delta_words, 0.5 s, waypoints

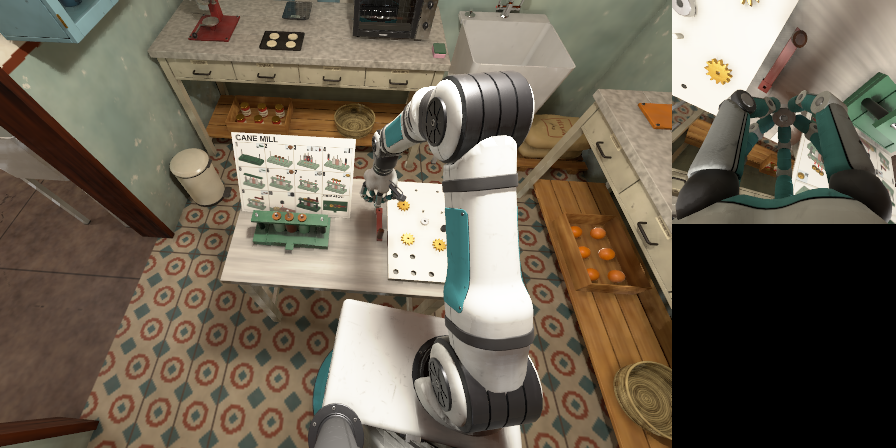R 138 797 558, 0 100 0, -93 0 37, 24, tips 0 -21 146, 20 -6 146, 11 16 146, -11 16 145, -19 -6 146. Base. Camera 926, 0 87 50, 100 0 0

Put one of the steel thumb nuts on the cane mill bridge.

R left 120 up 30 ccw 18 close 14t500507497i490503496m495492496r505493496l512503494 B500499500
